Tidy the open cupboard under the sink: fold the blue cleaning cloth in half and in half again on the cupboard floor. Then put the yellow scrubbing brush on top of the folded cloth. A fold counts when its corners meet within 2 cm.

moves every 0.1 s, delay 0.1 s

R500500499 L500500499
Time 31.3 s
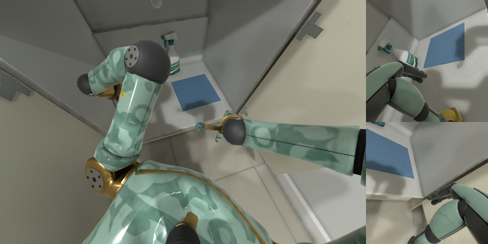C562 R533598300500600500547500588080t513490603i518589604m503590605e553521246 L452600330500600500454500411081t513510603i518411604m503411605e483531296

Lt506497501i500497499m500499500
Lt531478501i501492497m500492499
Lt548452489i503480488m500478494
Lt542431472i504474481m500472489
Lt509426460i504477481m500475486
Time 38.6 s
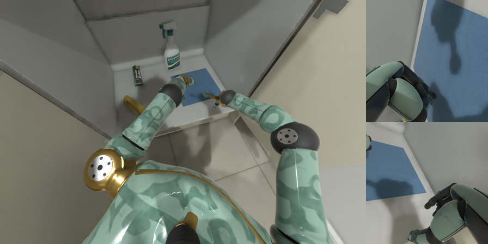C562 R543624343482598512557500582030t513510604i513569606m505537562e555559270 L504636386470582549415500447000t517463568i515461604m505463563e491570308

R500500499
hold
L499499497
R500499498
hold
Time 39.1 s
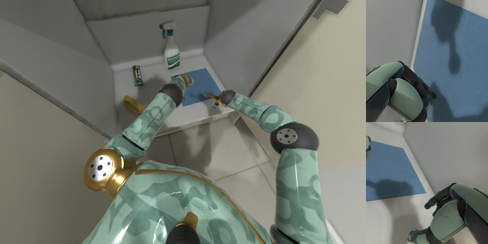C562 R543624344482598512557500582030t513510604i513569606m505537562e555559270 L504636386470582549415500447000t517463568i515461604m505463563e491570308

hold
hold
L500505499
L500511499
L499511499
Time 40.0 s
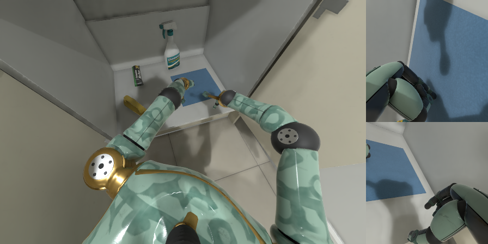C562 R543624343482598513557500582030t513510604i513569606m505537562e555559270 L504641386470582549415500447000t517463568i515461604m505463563e490575309

L499501498
hold
hold
L499501493i500498501
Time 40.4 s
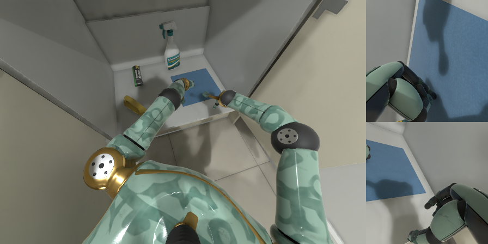C562 R543624344482598513557500582030t513510604i513569606m505537562e555559270 L504642386470582549415500447000t517463568i515462604m505463563e490575309

L499501488
R500500499 L498502482i500498501
L498502478
Re500502500 L497502477e516492488
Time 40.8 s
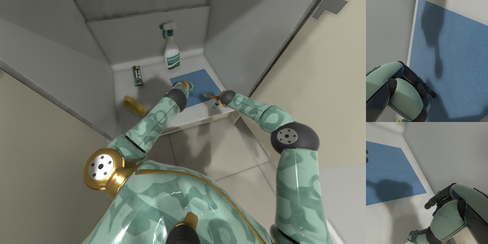C562 R543624344482598513557500582030t513510604i513569606m505537562e555559271 L504642380470582549415501447000t517463568i514458605m505463563e497572305

L497502476e513491489
L497502476i500501500e510491491
L497502477e509491490
L497502477i500501499e508493491
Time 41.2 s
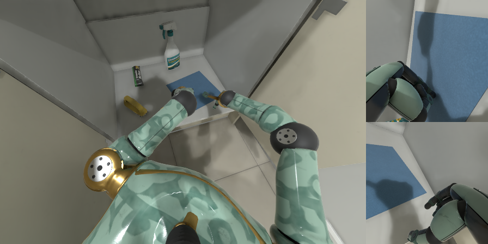C562 R544625343482598513557500582030t513510604i513569606m505537562e557560270 L504642371470581550415501447000t517463568i514458605m505463563e502569300

L497502476i500502499e507491491
L498502476e504490494
L498502477i500498501e501490497
L498502477e499488498
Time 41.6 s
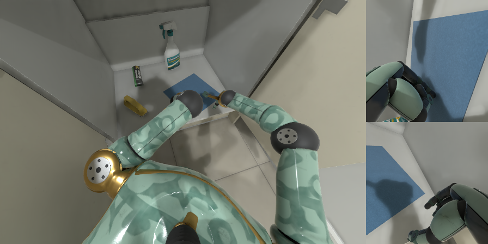C562 R543624344482598513557500582030t513510604i513569606m505537562e555559271 L502642362470581550415501447000t517463568i514458605m505463563e504564297

L497502477i500501500e499490498
L498502481i501504499e499493499
L498501486i501506498e499496500
L499498492i501506498e497493501
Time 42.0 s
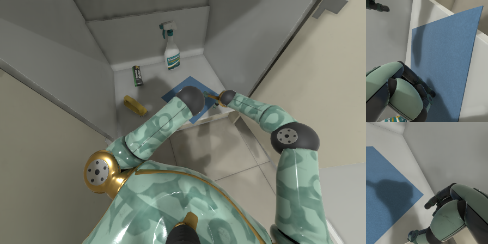C562 R543624344482598513557500582030t513510604i513569606m505537562e555559271 L501642354470581550415501447000t517463568i514457605m505463563e504559295

L499493497i501505498e495490502
L499484499i500501500e492484502
L500479499i500498501e491479500
L501485500e493486500
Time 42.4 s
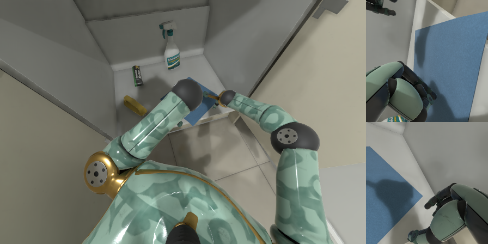C562 R543624343482598513557500582030t513510604i513569606m505537562e555559270 L501636352470582549415500447000t517463568i515461604m505463563e501552295

hold
hold
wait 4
L500500501
hold
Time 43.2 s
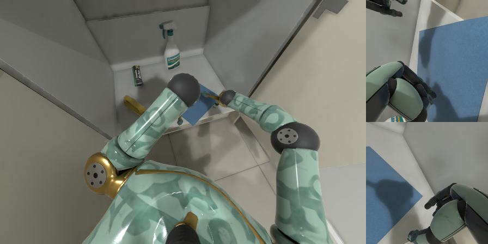C562 R543624344482598513557500582030t513510604i513569606m505537562e555559270 L501635352470582549415500447000t517463568i515460605m505463563e500550295

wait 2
Lt500499502i499497501
Lt500501513i498485503
Lt498515531i498468503
Lt496538534i499460500
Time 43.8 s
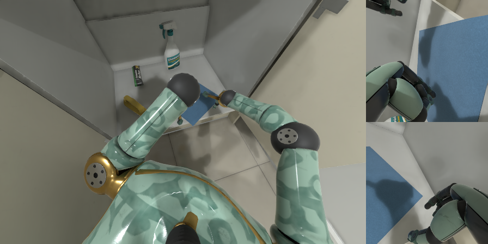C562 R543624344482598513557500582030t513510604i513569606m505537562e555559270 L501635353470582549415500447000t517463572i514456606m505463563e500550295

Lt496542522
Lt498532506i500479496
Lt499517498
hold
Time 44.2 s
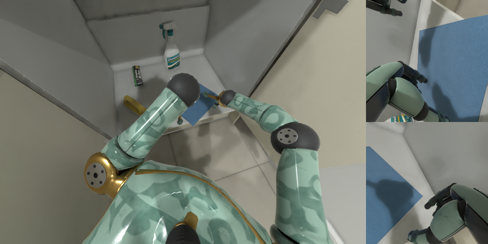C562 R543624344482598513557500582030t513510604i513569606m505537562e555559270 L501635353470582549415500447053t513505605i513416605m505463563e500550295

hold
hold
R498496500502502502500 L498493508499497500500t500491501i500509501e492495505
R495493501503503504500 L495486517498494499500t500489501i500512501e484490510
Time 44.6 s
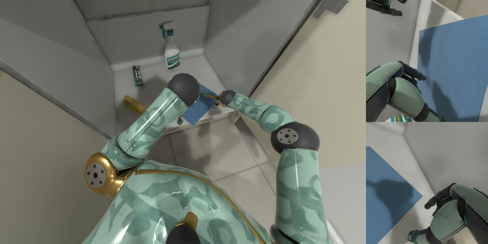C562 R543624344482598513557500582030t513510604i513569606m505537562e555559270 L501635353470582549415500447060t513510603i513413604m505463563e500550295

R491497502503504505500 L492486527498493498500t500486501i500511500e479493515
R488503504504504505500 L490489534499493498500t500489500e476500519
R487509505504503504500 L489493538499493498500t500495500i500506499e476507521
R488512504504503504500 L488496539498493498500t500492500i500506500m500500499
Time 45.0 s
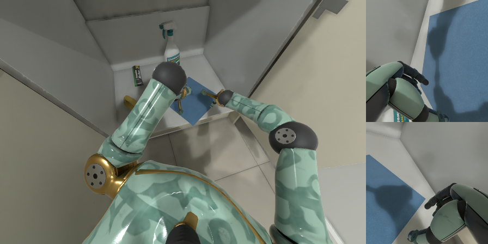C562 R538624346476595519562500579030t513510604i513569606m505537562e552560271 L497630366467584542422500438037t513494605i513427605m505463563e489548304

R490514503504504505500 L488499539498493499500t500498500i500503500m500500499
R491515502504504505500e498518503 L488502538499493499500t500494500i500507500
R493513501504503504500e501517502 L490505532499493498500t501484498i501517498m500500498
R496510501503503504500e501513500 L492506524499494498500t500498500i500502500m500500501
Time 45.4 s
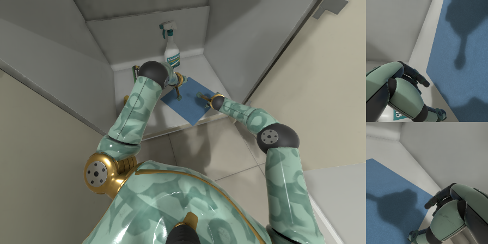C562 R534629347472593525566500575030t513510604i513569606m505537562e551564272 L493630381465586536428500431030t513490605i513432605m505463562e481555310

R498505500502502503500 L496503512500496499500t500504500i500493500
L499500503
hold
hold
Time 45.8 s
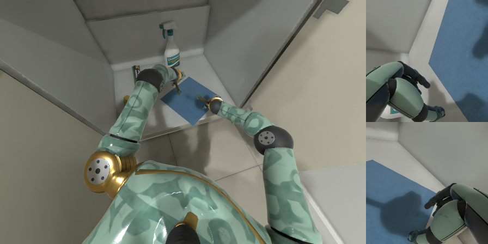C562 R533632348469590529568500573030t513510604i513569606m505537562e551567272 L490631387464587533432500426027t513488605i513433605m505463562e478562313

Lt500501500
hold
hold
L500499498
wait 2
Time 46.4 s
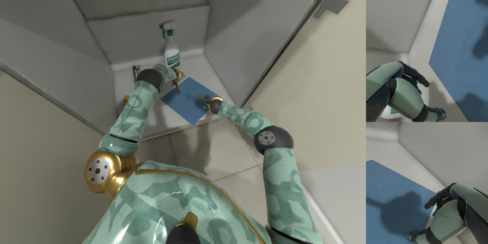C562 R533632348469590529568500574030t513510604i513569606m505537562e551567272 L490631387464587533432500426030t513490605i513431605m505463563e478561313

hold
R501508498 L501507498
R502515498 L502515498
R502518499 L503518499
R502517499 L503517499
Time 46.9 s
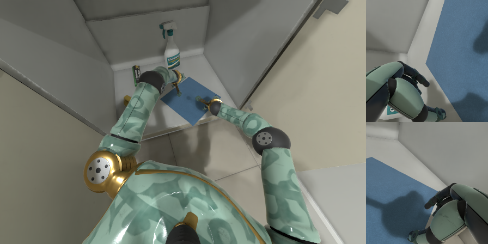C562 R533635348469591529568500574030t513510604i513569606m505537562e551570272 L491635387464587533432500426030t513490605i513431605m505463563e479564313

R502513499e502518499 L501513499
R501509498 L500508499
R501506498 L500505499
R499504499 L500504498
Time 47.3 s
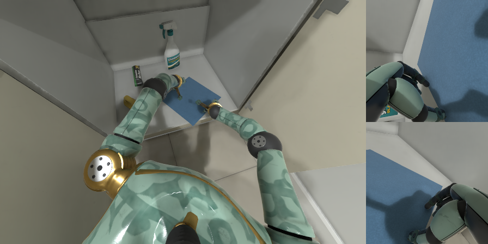C562 R534641348469590529568500574030t513510604i513569606m505537562e551576272 L492641387464587533432500426030t513490605i513431605m505463563e479570313

R499504498
L500501499
Rt499500500
hold
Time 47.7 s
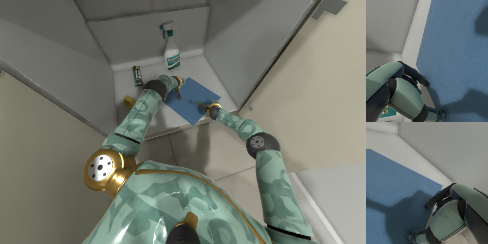C562 R536642348469590529568499574030t514510604i513569606m505537562e552577272 L493642387464587534432500426030t512490605i513431605m505463563e481572313

Rt499505500i500496500 Lt501496500i500504500
R500503499i500495500 Lt501495500i500505500
R500502499t499505500 Li500505500
Rt499505500 Lt501495500i500505500
R499502498i499495500 Li500505500
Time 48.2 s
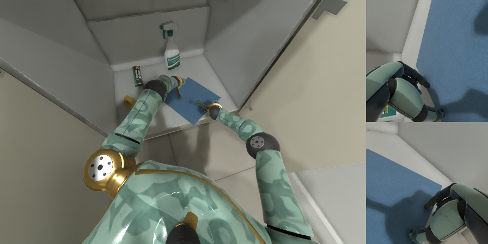C562 R534642349469590529568500574026t514513604i513567606m505537562e551577273 L492642388464587533432500426025t512487605i513435605m505463563e479572314

Rt499504500 Lt501496500i500505500
Rt499504500i500495500 Lt501495500i500505500
Rt499504500i500494500 Li500505500
Rt499504500i500494500 Lt501495500i500505500
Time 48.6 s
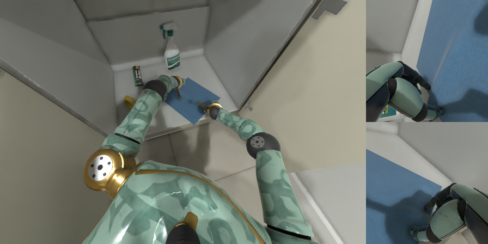C562 R534642348469590529568500573021t514516605i513564606m505537562e551577273 L492642388464587533432500426020t512484605i513440605m505463563e479572314

Rt499504500i500494500 Lt501495500i500505500
Rt499504500i499494500 Lt501495500i500506500
Rt499505500i499494500 Lt501495500i501506500
Rt499505500i500493500 Lt501495500i501506500
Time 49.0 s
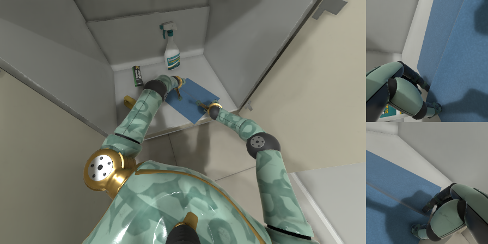C562 R534641348469590529568500573015t514520605i513558606m505537562e551577273 L492642388464587534432500426013t512479605i512445606m505463563e479572314

Rt499505500i500493500 Lt501495500i501507500
Rt499505500i500492500 Lt501494500i501507500
Rt499505499i500492499 Lt500494500i501508500
Rt499506500i501492499 Lt500494500i501508499
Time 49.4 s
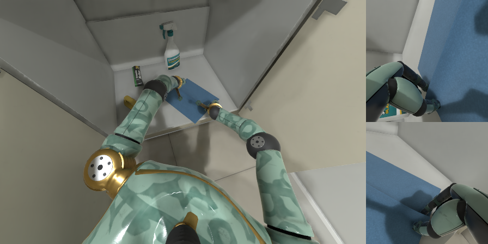C562 R534641349469590529568499573006t514526605i513551606m505537562e551577273 L492642388464587534432501427004t513474605i513451606m505463563e479572314

Ri501493499 Lt500494500i501509498
Rt499504500i501495499 Lt500494500i501507498
Rt499506500i501495499 Lt501493499
Rt499506499i501495498 Lt501493498i501507498
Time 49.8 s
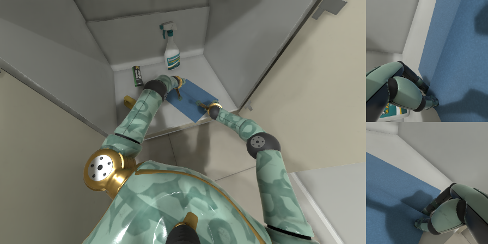C562 R534641348469590529568500574000t514530605i514544606m505537562e551577273 L492642388464587534432500426000t512469606i514456606m505463563e479572314

Rt499506498 Lt502488496i502512496m500500498
Rt500511496i502488496m500500498 Lt502483494i503517493m500500497
R500501499t500516494i503483493m500500497 L500500499i503517493
R501493501501499499500 L499492499501499500500m500500497
R501485502502498498500m500500497 L499484499
